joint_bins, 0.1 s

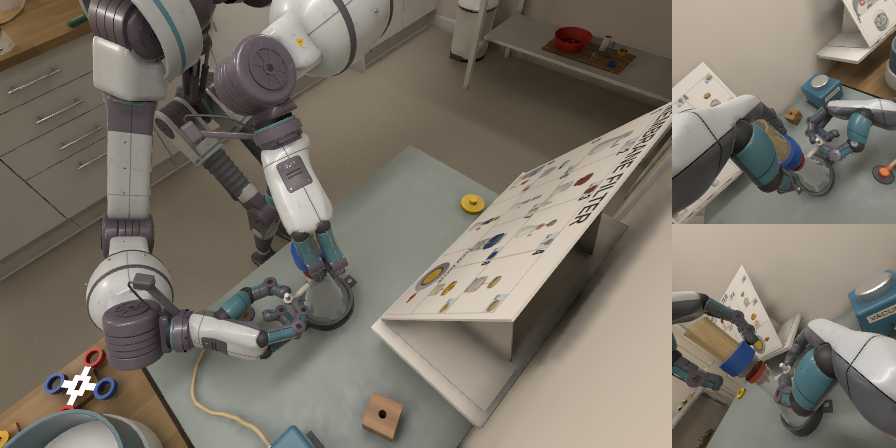R joints 25 33 37 107 97 -69 28, 607 -472 961, 25 93 -26, 97 -26 1, 2, tips 25 42 133, 27 75 135, 9 54 93. L joints 131 -10 -92 87 66 -73 73, 617 -422 1049, 0 0 -100, -87 49 0, 72, tips 21 -11 153, 30 -104 155, 6 -104 155. Torso joints 398. Camera 848 -641 1525, -37 47 -80, 86 51 -9

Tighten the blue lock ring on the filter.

128 128 128 129 128 128 129 4 128 128 128 128 128 128 128 128 128 131 125 126 126 129 121 142 155 128 128 128 128 128 128 128 128 128 127
